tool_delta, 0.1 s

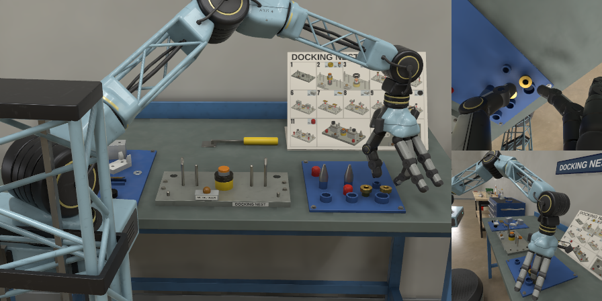R 399 685 1415, -3 100 -8, 64 -4 -77, 39, tips 0 -32 176, 30 121 160, 0 30 178, -30 121 160. Base. Camera 750, 0 40 92, 100 1 0

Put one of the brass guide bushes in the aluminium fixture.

R500500504500500500501t500500500i500504496m500501500r500504496 B500500500
